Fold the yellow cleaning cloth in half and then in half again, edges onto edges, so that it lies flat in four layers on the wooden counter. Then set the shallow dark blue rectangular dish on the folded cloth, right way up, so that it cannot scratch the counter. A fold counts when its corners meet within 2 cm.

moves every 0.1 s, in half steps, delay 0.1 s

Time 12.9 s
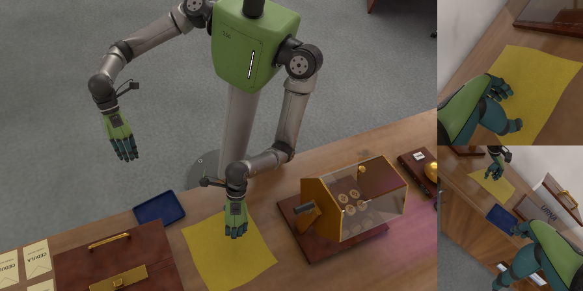C555 R439732407500600500553500415096t515488623i521606624m504606625r487607622l472604602e418713504 L531762346500600509489491599050t515486625i521421625m504420625r488420622l473418609e581754420

L566500433494472499500
L567500432494472499500
L566502433493470497500
L562502435493472497500
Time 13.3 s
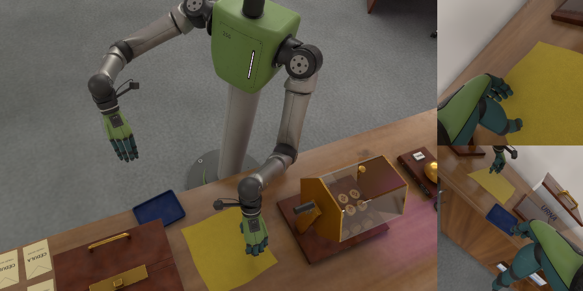C555 R439732407500600500552500415096t515488623i521606624m504606625r487607622l472604602e418713504 L546763331499600505467495594050t515486625i521421625m504420625r488420622l473418609e583751415

L551508447494478499500
L542516458496482498500
L531524470496486498500
L522526478497490499500
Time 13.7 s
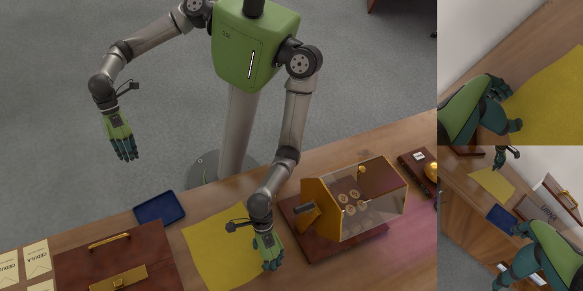C555 R439732407500600500552500415096t515488623i521606624m504606625r487607622l472604602e418713504 L556766321499600502454498589050t515486625i521421625m504420625r488420622l473418609e584749411

L512518490
hold
hold
hold
L500502500499500498500
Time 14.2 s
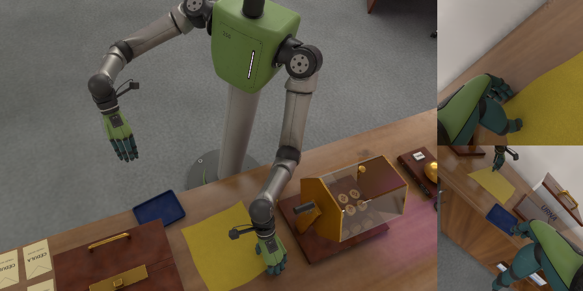C555 R439732407500600500552500415096t515488623i521606624m504606625r487607622l472604602e418713504 L557768319499600502452498588050t515486625i521421625m504420625r488420622l473418609e584749411

L501506502496500498500
L501510502
L501512502
L500500500
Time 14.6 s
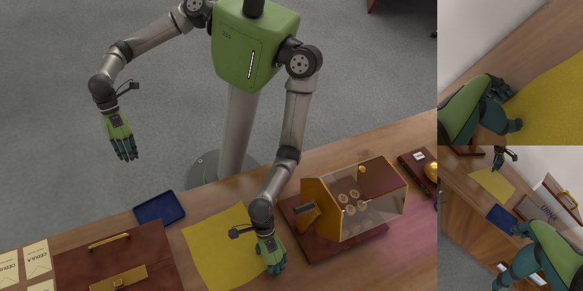C555 R439732407500600500553500415096t515488623i521606624m504606625r487607622l472604602e418713504 L558769319500600500452500588050t515486625i521421625m504420625r488420622l473418609e585749412

hold
hold
hold
hold
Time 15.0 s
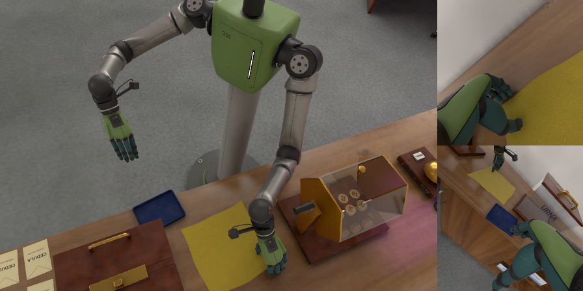C555 R439732407500600500553500415096t515488623i521606624m504606625r487607622l472604602e418713504 L558769319500600500452500588050t515486625i521421625m504420625r488420622l473418609e585749412

hold
L500504500t500500499
L500508500
L500508500
hold
Li501500500
hold
Lt500499501
Li500500501
Lt500497500i500502500m500503500r500503500l500503500
L499508503t500495500i500505500m500505500r500505500l500505500
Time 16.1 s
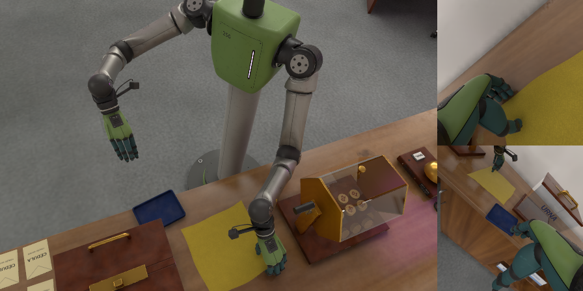C555 R439732407500600500552500415096t515488623i521606624m504606625r487607622l472604602e418713504 L557769319500600500452500588050t515486624i521421626m504421625r488420622l473418609e585749412

L499508506i500505500m500505500r500505500l500505500
L497508507t501495500i500505500m500505500r500505500l500505500
L497508507t500496500i500505500m500505500r500505500l500505500
L497508507t500496500i500505500m500505500r500505500l500505500
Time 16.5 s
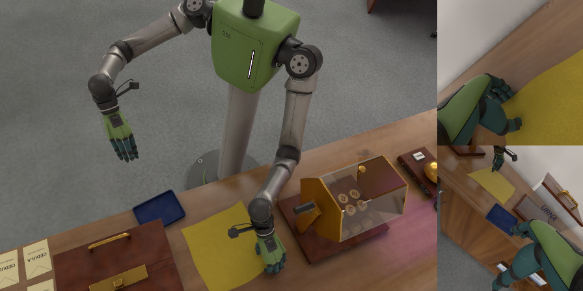C555 R439732407500600500553500415096t515488623i521606624m504606625r487607622l472604602e418713504 L557769320500600500452500588041t515483624i521425625m504427625r488427622l473425609e585750413

L497508507t500496500i500505500m500505500r500505500l500505500
L498508508t501496500i500506500m500505500r500505500l500505500
L498508508t501496500i500506500m500505500r500505500l500505500
L497508507t500496500i500506499m500505500r500505500l500505500
